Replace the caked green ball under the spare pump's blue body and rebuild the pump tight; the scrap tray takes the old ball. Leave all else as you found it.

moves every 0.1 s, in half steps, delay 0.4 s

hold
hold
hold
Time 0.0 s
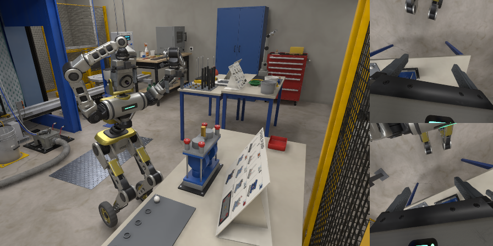C523 R420577561500600500569500573110e359557545 L485594589500600500569500573110e491573653

Re497494498 Le502496501
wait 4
R500498500 L500498500
R500490500e500492500 L500490500e500490500
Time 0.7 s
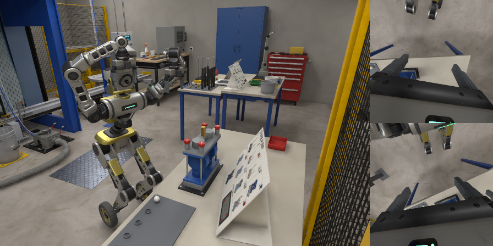C523 R420577562500600500569500573110e359556545 L485594589500600500569500573110e492572653

R500478500e500478500 L500478500e500478500
R500464500e500464500 L500464500e500464500
R500454500e502458501 L500454500e498456499
R500448500e503456502 L500448500e497454498
R500454500e502458501 L500452500e499456497
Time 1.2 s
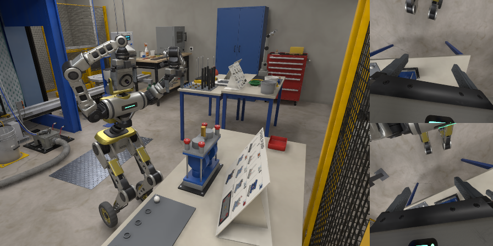C523 R420575561500600500569500573110e359556545 L485592589500600500569500573110e492572653

R500456500e502458501 L500454500e498458499
R500460500e500460500 L500460500e500460500
R500460500e500460500 L500462500e502460501
R500458500e500458500 L500460500e500460500
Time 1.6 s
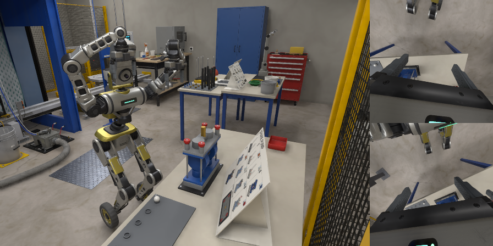C523 R420565561500600500569500573110e359547545 L485582589500600500569500573110e491563653

R500460500e500458500 L500460500e500458500
R500460500e500460500 L500460500e500458500
R500460500e501460498 L500460500e500460500
R500460500e501460498 L500460500e500460500
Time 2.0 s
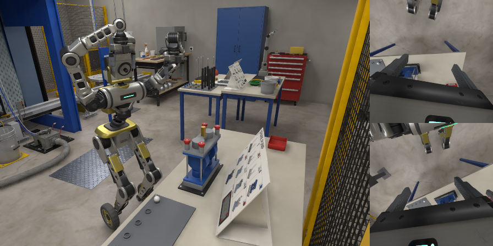C523 R420555561500600500569500573110e359536545 L485572589500600500569500573110e491552652

R500466500e497460498 L500466500e502462501
R500476500e493462496 L500476500e505466503
R500488500 L500488500
hold
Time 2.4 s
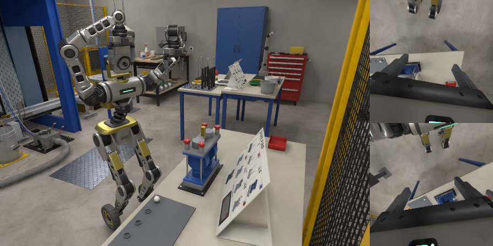C523 R420548561500600500569500573110e360529545 L485564589500600500569500573110e491545652

hold
hold
hold
hold
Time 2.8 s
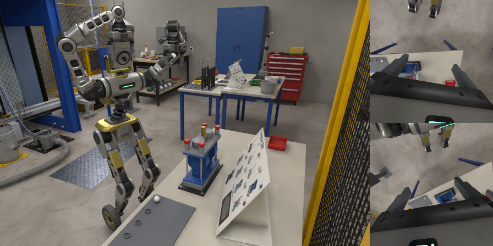C523 R420543561500600500569500573110e359522544 L485560589500600500569500573110e492538653

B506500494
B516500482
B529499467
B541498454
L502502494 B550497443
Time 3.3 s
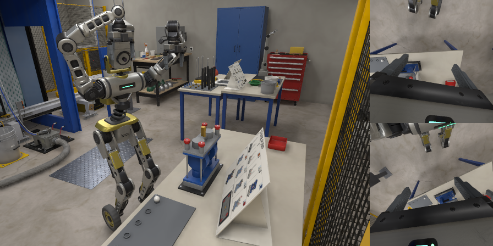C523 R420543561500600500569500573110e359523545 L485560589500600500569500573110e492539653

B557497435
B562496429
R498500499 L499500497 B565496426
B565496426
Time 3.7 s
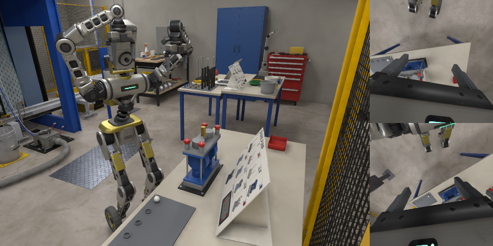C523 R422543549500600500576500565110e360523540 L490560569500600500576500565110e501538636

B561496430
B556496436
B548497444
B539498455
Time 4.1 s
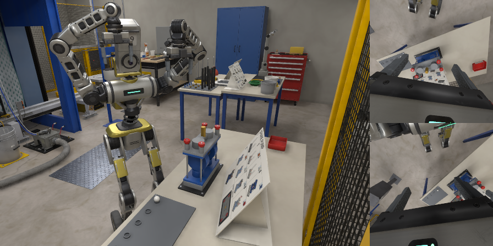C523 R423543523500600500588500547110e360523528 L494560528500600500588500547110e518538593

B528499468
L501498506 B515500482
B505500496
R501498506 B501500510
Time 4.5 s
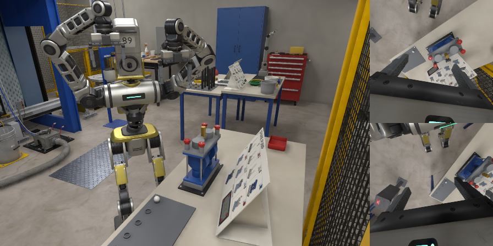C523 R419543501500600500595500530110e357523518 L489560493500600500595500530110e526538550

B503500523
L503500499 B506500535
B509500545
R503500499 L502500501 B510501555
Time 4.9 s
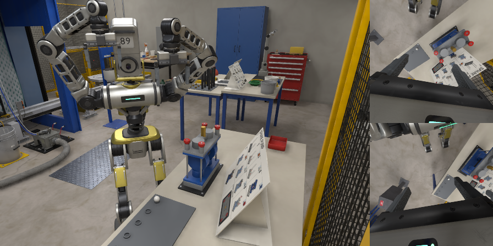C523 R417543496500600500597500526110e356523514 L488560486500600500597500526110e526539536

B512501563
R503500499 B513501570
B513501574
L500500500 B513501577
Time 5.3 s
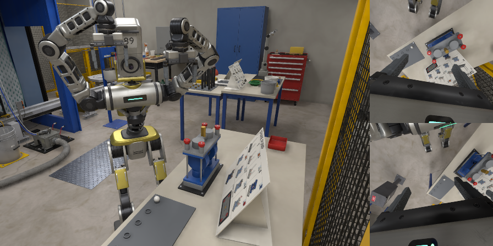C523 R426543493500600500593500537110e362523506 L497560491500600500593500537110e529539544

L501500503 B514501578
B514501577
B513501573
B511501568
